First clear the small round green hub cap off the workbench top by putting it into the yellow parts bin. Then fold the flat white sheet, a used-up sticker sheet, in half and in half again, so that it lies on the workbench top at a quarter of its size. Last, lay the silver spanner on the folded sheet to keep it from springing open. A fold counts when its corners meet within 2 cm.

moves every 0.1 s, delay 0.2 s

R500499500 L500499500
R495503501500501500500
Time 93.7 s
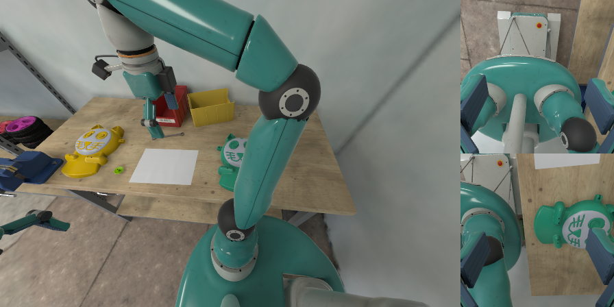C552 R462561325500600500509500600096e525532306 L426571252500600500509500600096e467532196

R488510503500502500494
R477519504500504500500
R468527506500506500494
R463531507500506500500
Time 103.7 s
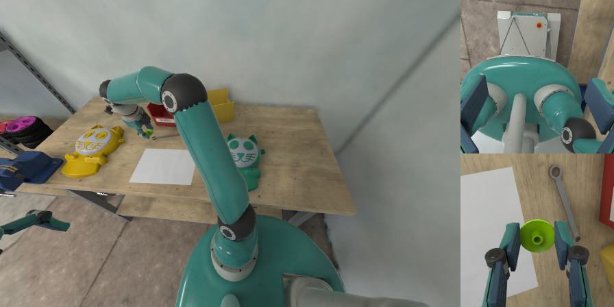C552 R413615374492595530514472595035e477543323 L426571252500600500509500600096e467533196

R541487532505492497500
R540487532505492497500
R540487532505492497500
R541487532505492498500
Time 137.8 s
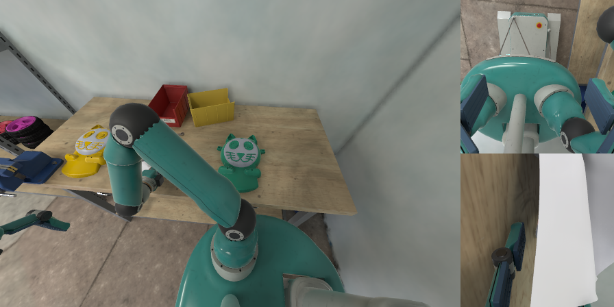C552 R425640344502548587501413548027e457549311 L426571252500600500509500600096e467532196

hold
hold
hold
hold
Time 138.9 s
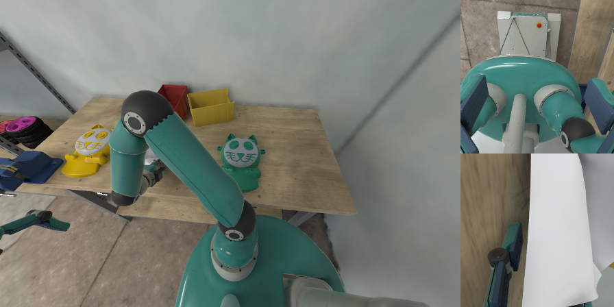C552 R426639343502558581501419558032e462545311 L426571252500600500509500600096e467532196

R518490492491500500505
R515491495487500500500
R510492499484501500500
R507492501483501500500
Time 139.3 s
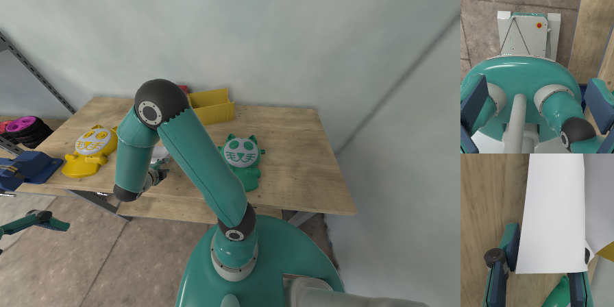C552 R431636340502567574501426567037e470541311 L426571252500600500509500600096e467533196

R505492502483500501504
R505492503483500501500
R505492504482500501500
R505491504482500500500
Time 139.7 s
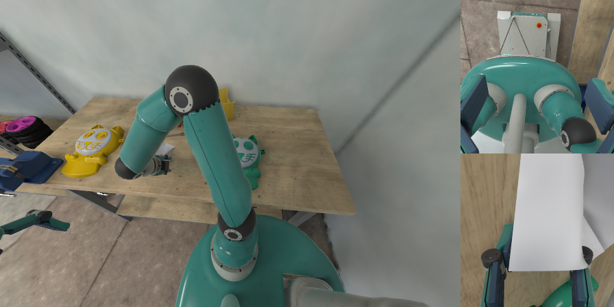C552 R434633341502584555502445583040e484536313 L426571252500600500509500600096e467533196

R504491504483500500504
R504491504483500500500
R505491505483500501500
R505491504483500501500
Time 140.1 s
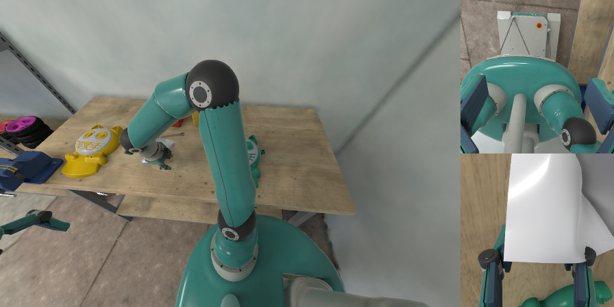C552 R437629343501596528503472596045e495534314 L426571252500600500509500600096e467532196

R505491504484500500504
R504493503487499500500
R503495502490499500500
R501496500494500500500
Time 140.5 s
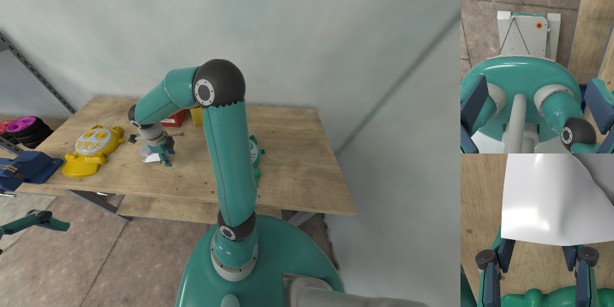C552 R438626345500600507503493600048e496534315 L426571252500600500509500600096e467532196

R501498500
hold
hold
hold
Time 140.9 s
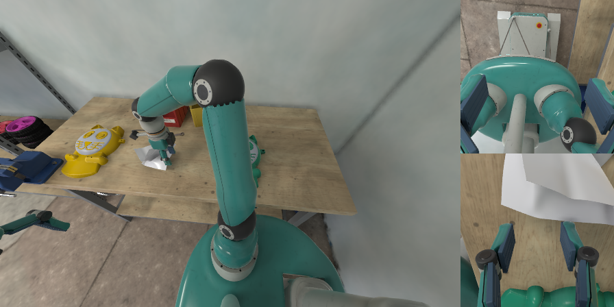C552 R439625345500600499503501600048e496535316 L426571252500600500509500600096e467532196

hold
hold
hold
hold
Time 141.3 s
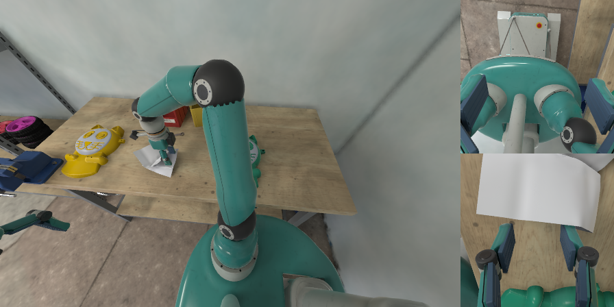C552 R439625345500600500503500600048e496535316 L426571252500600500509500600096e467532196

hold
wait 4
R499494498500504500500
R498488497500509500500
R497481495500513500500
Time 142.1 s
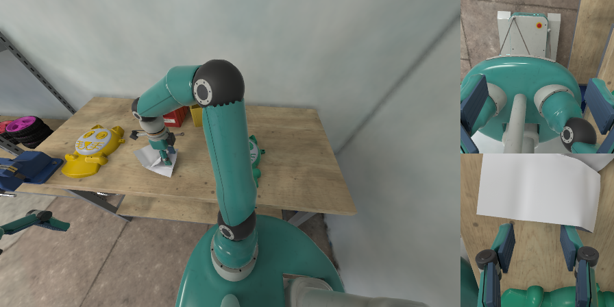C552 R439625345500600500505500600049e496534316 L426571252500600500509500600096e467533196

R496478494500517500500
R491482493500519500500
R488488493500519500500
R489493494500519500500
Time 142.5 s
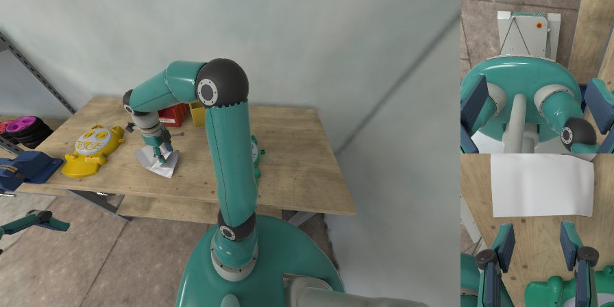C552 R436617342500600500529500596048e497534315 L426571252500600500509500600096e467533196

R492496496500519500503
R493497497500519500500
R492497497500519501500
R492498496500519501500
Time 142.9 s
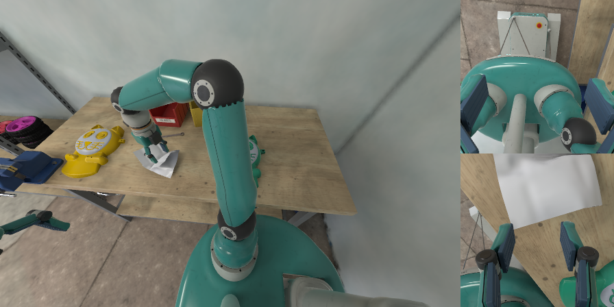C552 R432615340500600500552500585050e496534315 L426571252500600500509500600096e467533196

R492499496500519500500
R491499497500519500500
R490498497500518500500
R490499496499518500503
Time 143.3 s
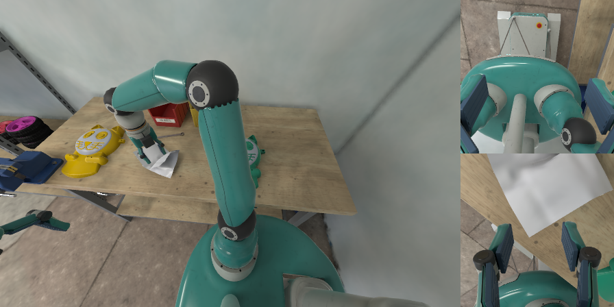C552 R428615339500600500575500567051e493534315 L426571252500600500509500600096e467532196

R489499495499519500500
R489499495500519500500
R489499496500519500500
R490500496500519500500
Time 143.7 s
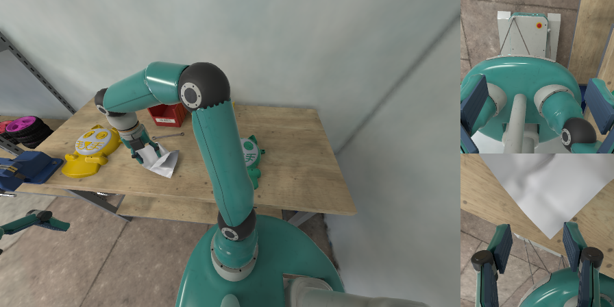C552 R423615337500600500592500539055e488536316 L426571252500600500509500600096e467532196

R490500496500519501500
R489499496500519501500
R489499496500519500503
R489499496500519500500
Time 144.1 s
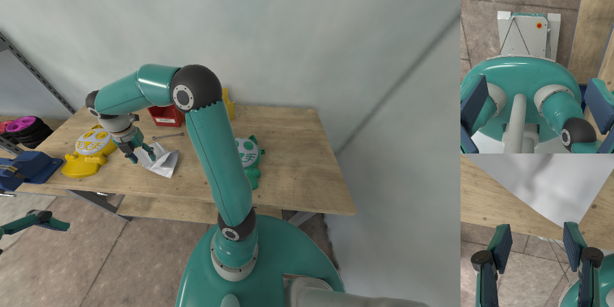C552 R419615335500600500599500515055e486537316 L426571252500600500509500600096e467532196

R489499496500518500504
R490499495500518500500
R490500495500519500500
R490500496500519500500
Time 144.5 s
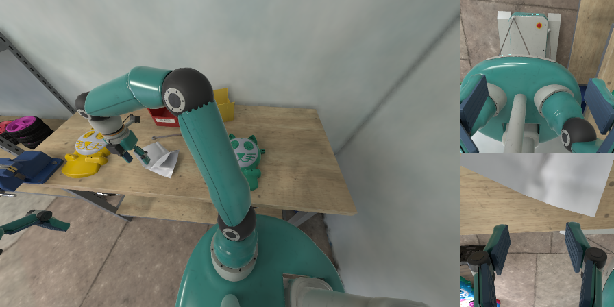C552 R414615333500600500599500486059e482538316 L426571252500600500509500600096e467532196

R490499496500518500500
R491499497500515500500
R494499498500511501500
R498499499
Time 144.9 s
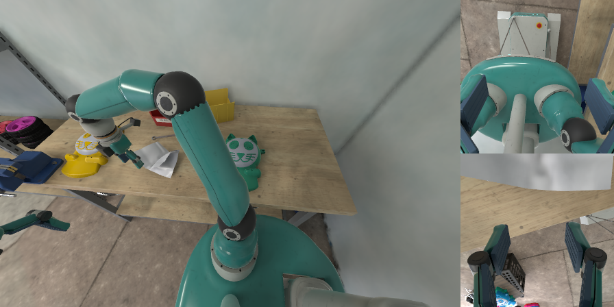C552 R409615331500600500591500459058e478539316 L426571252500600500509500600096e467532196

R500499499500501500500
hold
hold
R503502504500501500492
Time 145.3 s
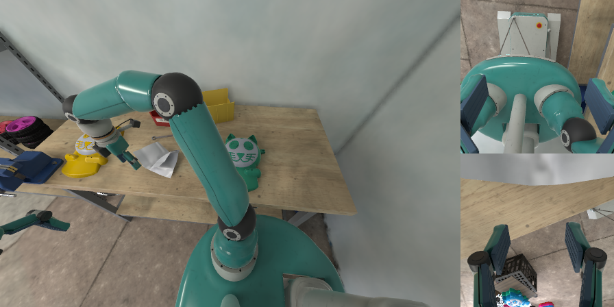C552 R408615331500600500588500453058e476540316 L426571252500600500509500600096e467532196

R506506509500502500472
R508510514500502500500
R509514516500502500460
R510516517500503500466
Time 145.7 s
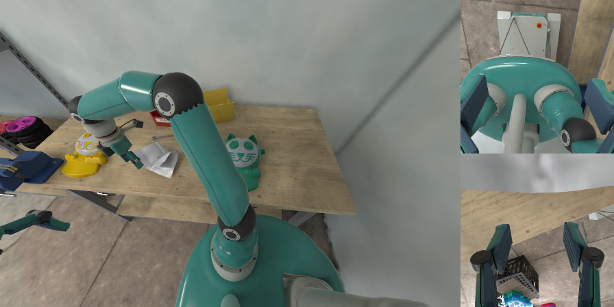C552 R409618334500600500587500451050e476540317 L426571252500600500509500600096e467532196

R510517516500503500469
R508517514501502501500
R507517512501502500500
R505517508500501500500
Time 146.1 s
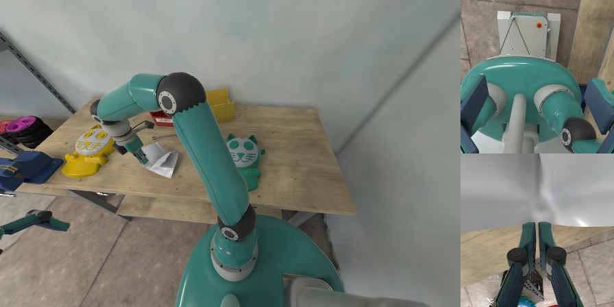C552 R413625341500600500585500448000e477541319 L426571252500600500509500600096e467532196

R503517505
R503518503
R502517502
R501515502
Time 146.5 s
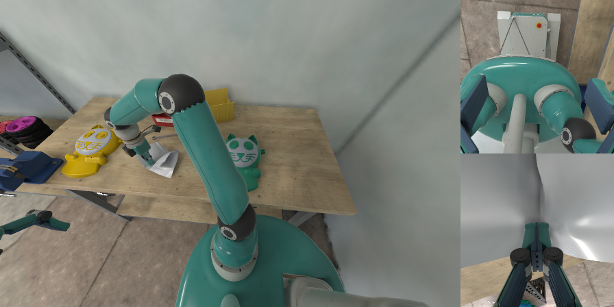C552 R415635344500600500585500447000e476544322 L426571252500600500509500600096e467532196

R501512501
R501511500
R501509500
R501507500
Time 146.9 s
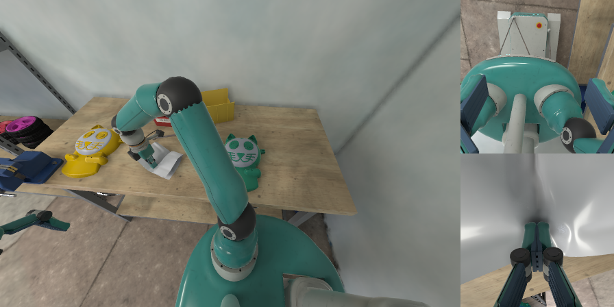C552 R416640345500600500585500447000e474545324 L426571252500600500509500600096e467532196

R501505500
R500503500
hold
hold
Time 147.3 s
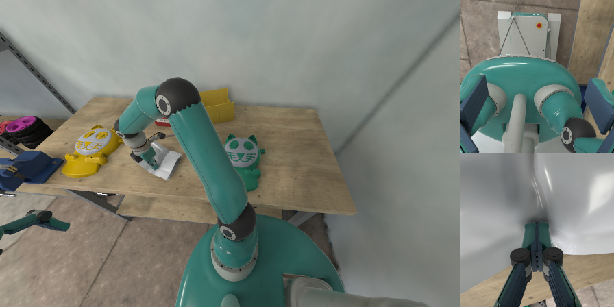C552 R416643345500600500585500447000e473546325 L426571252500600500509500600096e467533196

hold
hold
hold
hold
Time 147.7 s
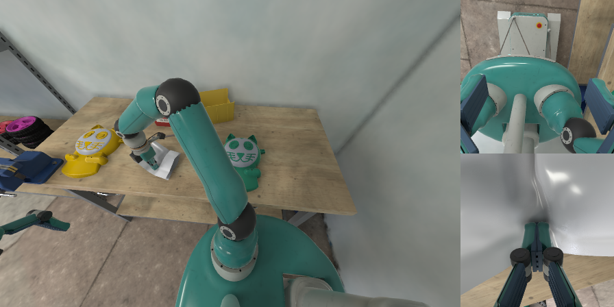C552 R416643345500600500585500447000e473546325 L426571252500600500509500600096e467533196

hold
hold
hold
R500490500500501501500
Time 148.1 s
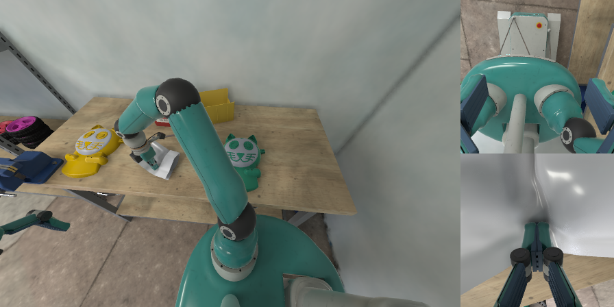C552 R416643345500600500585500447000e473546325 L426571252500600500509500600096e467533196

R501478500501501502510
R504464502502501503507
R510457504503501504520
R519461510505501507500
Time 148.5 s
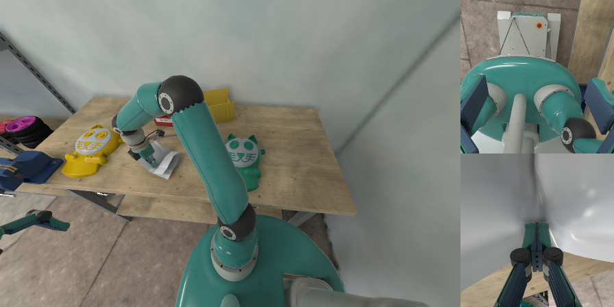C552 R416637345498600501584502446000e476544323 L426571252500600500509500600096e467532196

R529471515507500511536
R536480519508500513500
R540486519509500513540
R541493512509500514540
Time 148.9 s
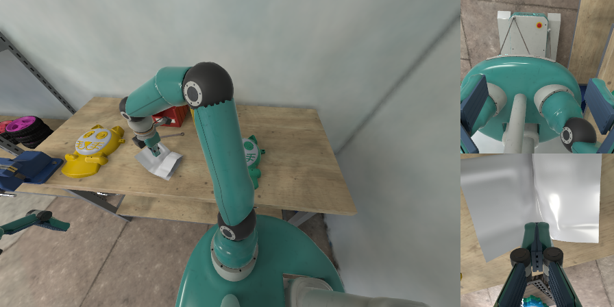C552 R426623350485598510582518446000e491536318 L426571252500600500509500600096e467533196

R539500504509500513538
R531506497508500510500
R520509492506500508500
R510506494
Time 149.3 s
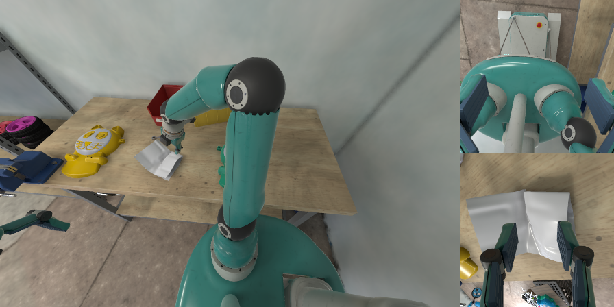C552 R444622354464590524576543451053e513530304 L426571252500600500509500600096e467533196

hold
R500499500
hold
hold
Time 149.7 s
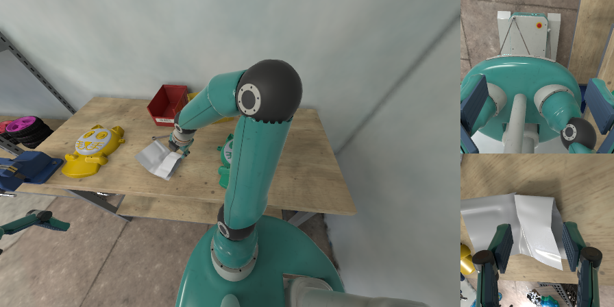C552 R446624352461588526574547452053e515529302 L426571252500600500509500600096e467533196

R501500499500498503500
R503501500501495505497
R504501500502494506500
R504501500503495505500
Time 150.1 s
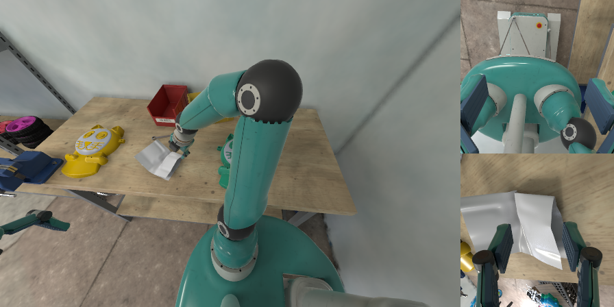C552 R446624352458587525574549454053e515529302 L426571252500600500509500600096e467532196

R504502500502495505500
R504502500502494505500
R504501500503493506500
R504501500503493507500
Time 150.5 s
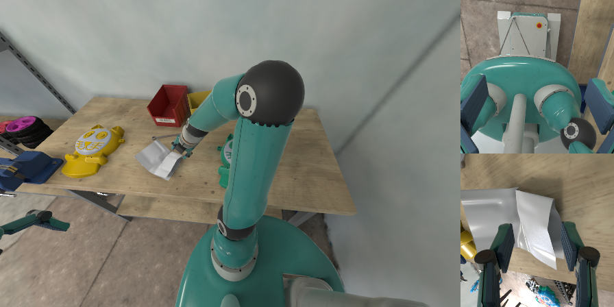C552 R448625352449583524573556461050e515529300 L426571252500600500509500600096e467532196

R504501501503493508496
R504502501504491509500
R505502501505489510494
R505502501505488511500
